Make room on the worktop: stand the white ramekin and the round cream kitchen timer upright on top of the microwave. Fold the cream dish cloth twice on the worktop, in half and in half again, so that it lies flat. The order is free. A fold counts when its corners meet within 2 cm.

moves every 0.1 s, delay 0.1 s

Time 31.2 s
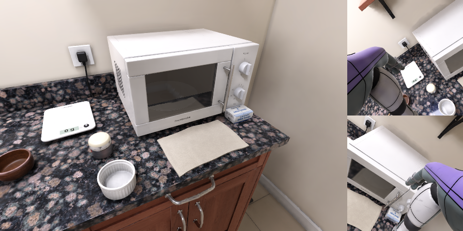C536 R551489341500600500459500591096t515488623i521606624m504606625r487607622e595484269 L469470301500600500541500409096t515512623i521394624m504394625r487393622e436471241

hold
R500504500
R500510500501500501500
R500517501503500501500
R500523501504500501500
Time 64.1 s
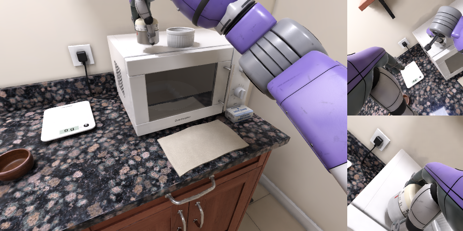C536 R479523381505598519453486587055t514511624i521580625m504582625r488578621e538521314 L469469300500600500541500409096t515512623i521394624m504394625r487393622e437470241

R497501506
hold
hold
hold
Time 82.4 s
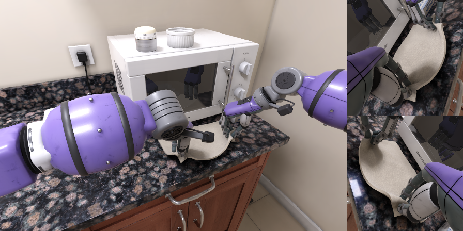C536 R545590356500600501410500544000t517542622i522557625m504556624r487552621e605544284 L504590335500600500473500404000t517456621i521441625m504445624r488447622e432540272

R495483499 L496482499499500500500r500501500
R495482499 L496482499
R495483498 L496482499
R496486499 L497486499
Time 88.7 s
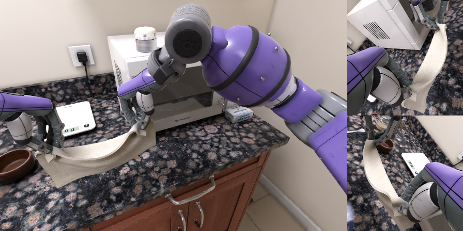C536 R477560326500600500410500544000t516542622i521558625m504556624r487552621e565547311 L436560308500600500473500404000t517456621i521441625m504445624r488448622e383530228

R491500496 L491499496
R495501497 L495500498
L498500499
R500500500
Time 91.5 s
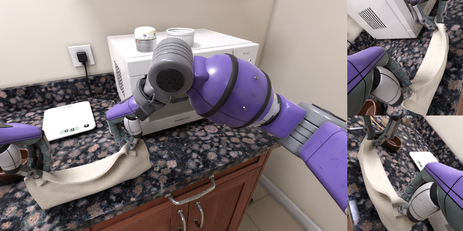C536 R472572322500600500410500544000t516542622i521558625m504556624r487552621e563553310 L431572304500600499473499404000t517456621i521441625m504445624r488448622e380536221

R496509508 L496509508
R496509509 L496508508
R496508509 L495508509
R496508509 L495507509e501500504
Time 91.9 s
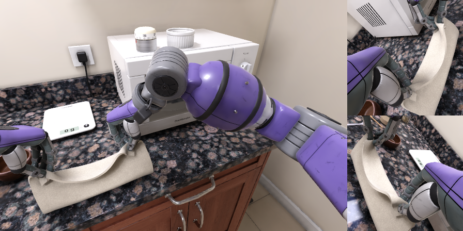C536 R470576326500600500410500544000t516542622i521558625m504556624r487552621e561555310 L429576308500600499473499404000t517456621i521441625m504445624r488448622e381538223

R496507509 L495506510
R496507509 L496506510
R495506509 L496507510
R496507510 L495507510
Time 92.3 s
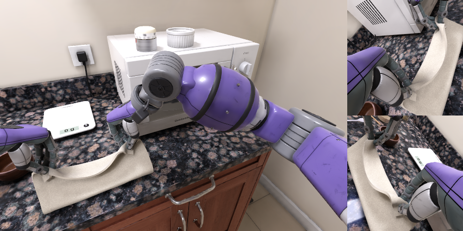C536 R468579330500600499410500544000t516542622i521558625m504556624r487552621e560557310 L427579312500600499473499404000t517456621i521441625m504445624r488448622e382539225

R496506510 L495507510
R496506510 L496507510
R496507510 L496507509
R496507509 L496507509
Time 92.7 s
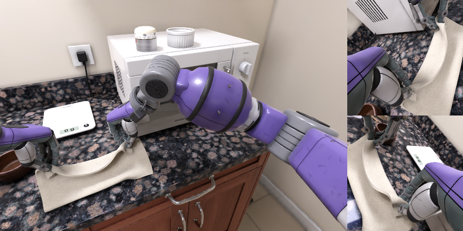C536 R467582334500600500410500544000t516542622i521558625m504556624r487552621e558558310 L425582316500600499473499404000t517456621i521441625m504445624r488448622e383540228

R496507509e496498501 L496507509
R496506508 L495506509
R496505508 L496505508
R497505507 L497505507
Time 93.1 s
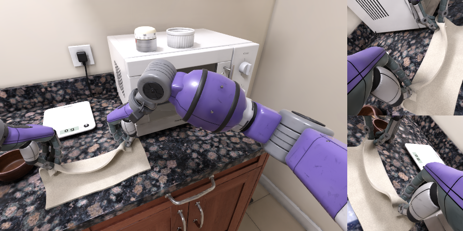C536 R465585338500600500410500544000t516542622i521558625m504556624r487552621e556558310 L424584320500600499473499404000t517456621i521441625m504445624r488448622e384541230

R498503506 L498504506
R498503505 L498503505
R498502504 L498502504
R498502503 L498502502
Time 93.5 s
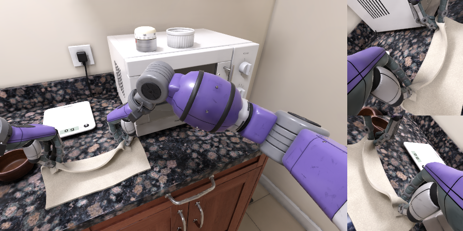C536 R464586340500600500410500544000t516542622i521558625m504556624r487552621e555558310 L423586322500600499473499404000t517456621i521441625m504445624r488448622e385542231

hold
L500500500
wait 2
R501500499 L501500499
L502500498
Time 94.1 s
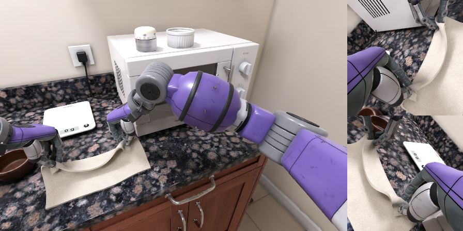C536 R464586341500600500410500544000t516542622i521558625m504556624r487552621e555558310 L423586322500600500473500404000t517456621i521441625m504445624r488448622e385542231

R502499498 L503500497
R503499497 L504500496
R504500496 L504500495
R505500496 L505500495
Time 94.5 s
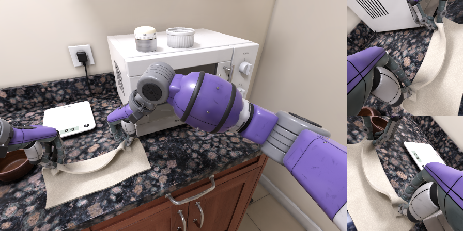C536 R465586339500600500410500544000t516542622i521558625m504556624r487552621e556558310 L424586321500600500473500404000t517456621i521441625m504445624r488448622e385542231

R506500495 L506499494
R506500494 L506499493
R505500494 L505499493
R504500494 L505500493
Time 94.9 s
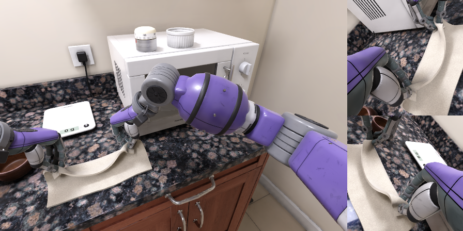C536 R467586337500600500410500544000t516542622i521558625m504556624r487552621e559559309 L427586318500600500473500404000t517456621i521441625m504445624r488448622e384542229

R504500494 L505500494
R504500494 L504500494
R503502494500499499500 L503500494
R502504494 L502502494e498497495
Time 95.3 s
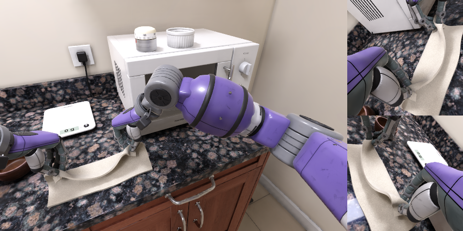C536 R469586334500600500410500543000t516542622i521558625m504556624r487552621e561559309 L428586315500600500473500404000t517456621i521441625m504445624r488448622e383543228

R502506495 L502504494
R501507496 L503506494
R501508498 L503508496
R500507500 L501507498
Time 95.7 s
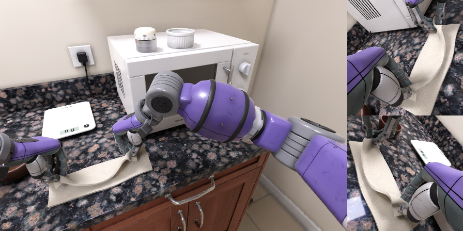C536 R469589333501600500410501543000t516542622i521558625m504556624r487552621e562560308 L429588313500600500473500404000t517456621i521441625m504445624r488448622e383543226

R499507502 L500507501
R498507503 L499508503
R498507504 L498508504501500500500
R498507504 L498508503
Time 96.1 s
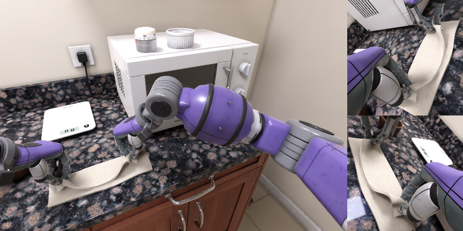C536 R469592334501600500410501543000t516542622i521558625m504556624r487552621e561562308 L429592314500600500473500404000t517456621i521441625m504445624r488448622e383545226

R498506503 L498507503
R499505502 L499507503
R499505502 L499506503
R499504502 L499505503
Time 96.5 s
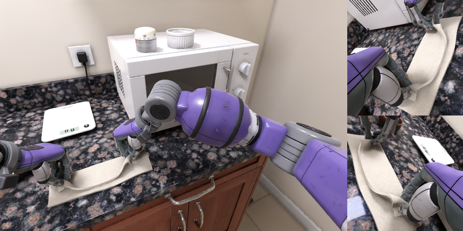C536 R468595335501600500410501543000t516542622i521558625m504556624r487552621e561563308 L428595315500600500473500404000t517456621i521441625m504445624r488448622e384546227

R499503502 L499503502
R500503502 L499502501
hold
L500501500
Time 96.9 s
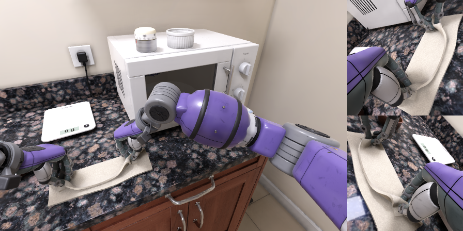C536 R468596336501600500410501543000t516542622i521558625m504556624r487552621e560563307 L428596316500600501473500404000t517456621i521441625m504445624r488448622e384547227

hold
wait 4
R501500499 L500500501
R503500499 L501500501
R503501499 L502500502
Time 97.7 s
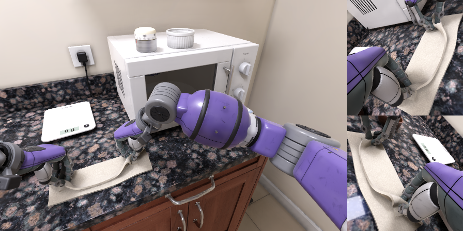C536 R469596335501600500410501543000t516542622i521558625m504556624r487552621e561563307 L428596316500600500473500404000t517456621i521441625m504445624r488448622e384547227

R503502498 L502501502
R502503498 L502503502
R502503498 L502504501
R502503499t501515494i500489496m500495498r500502500 Lt500488495i499513495m500504498r499498500
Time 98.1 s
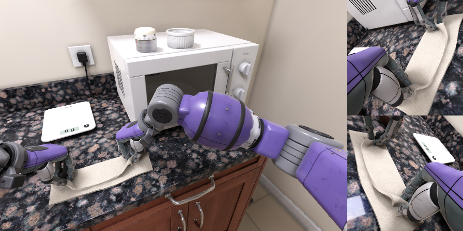C536 R470597335501600500410501543000t516542622i521558625m504556624r487552621e562564307 L429597317500600500473500404000t517456621i521441625m504445624r488448622e385547228

R502501499t500502499i500497499m500501500r500506500 L500501499t499501500i500505498m500498500r499494500
R502501498t499492502i500503501m500505501r500509500 L500500498t498511503i500499500m500494501r500491500
R502501498t499491502r500507500 L499500497t498511503
R503501499t499488502i500506500m501507501r500506500 Lt498514503i500495500m500492501r500493500
